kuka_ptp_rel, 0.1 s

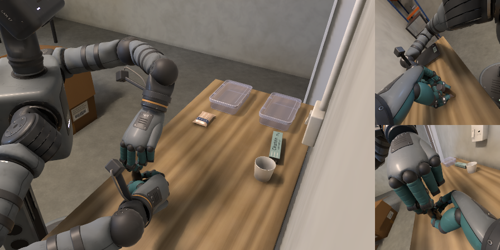R joints 121 119 -119 123 134 -64 0, 273 -223 802, -24 80 -55, 96 29 0, 15, tips 14 29 124, 24 58 125, 6 60 125, -10 43 56, -22 42 51. L joints 104 -14 -81 69 128 -74 -47, 271 -221 858, -1 1 -100, 65 76 0, 2, tips 12 -38 123, 25 -62 126, 6 -49 121, -10 -40 60, -21 -39 55. Torso joints 501. Camera 214 -754 1346, 26 78 -58, 96 -28 4

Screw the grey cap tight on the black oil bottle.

R: PTP_REL {A1 -0.01, A2 -0.03, A3 -0.06, A4 0.03, A5 -0.03, A6 0.07, A7 0.00}
R: GRIP(0.4)
L: PTP_REL {A1 -0.18, A2 -0.48, A3 0.28, A4 -0.93, A5 0.06, A6 -1.10, A7 -1.56}
L: GRIP(0.0)
L: SET_thumb({thumb_x -2.5, thumb_y 10.2, thumb_z 3.9})
L: SET_index({index_x 1.9, index_y -9.6, index_z 3.4})
L: SET_middle({middle_x 0.1, middle_y -1.3, middle_z 0.1})
